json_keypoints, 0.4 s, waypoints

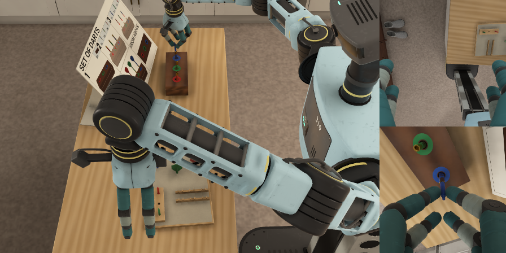R 442 -610 119, -4 -7 -100, 87 -49 0, 4, tips 18 -9 131, 19 11 131, -19 8 131, -19 -10 131. L 502 267 526, 0 0 -100, 0 -100 0, 112, tips 19 66 131, 19 -66 131, -19 -66 131, -19 66 131. Base. Camera 423 666 1194, -1 -63 -78, -100 3 -1
{"right": {"points": [447.3, -601.3, 238.6, 431.4, -604.2, 119.1, 452.6, -616.0, 119.0], "thumb": [18.4, -9.4, 131.3], "index": [18.6, 11.0, 130.8], "middle": [-18.6, 8.4, 131.5], "ring": [-18.6, -9.6, 131.1]}, "left": {"points": [501.7, 267.1, 645.6, 501.6, 201.3, 525.6, 501.6, 333.0, 525.7], "thumb": [18.6, 66.1, 131.0], "index": [18.6, -66.1, 131.0], "middle": [-18.6, -66.1, 131.0], "ring": [-18.6, 66.1, 131.0]}, "base": [0.0, 0.0, 0.000]}

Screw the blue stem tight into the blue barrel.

{"right": {"points": [444.1, -601.7, 237.7, 430.0, -605.6, 118.1, 447.4, -615.3, 118.1], "thumb": [18.4, -3.5, 128.8], "index": [18.6, 3.5, 128.4], "middle": [-18.6, -0.7, 127.9], "ring": [-18.6, -1.7, 128.5]}, "left": {"points": [501.9, 267.4, 645.6, 501.6, 201.4, 525.6, 501.6, 333.1, 525.5]}, "base": [-0.1, 0.0, 0.000]}
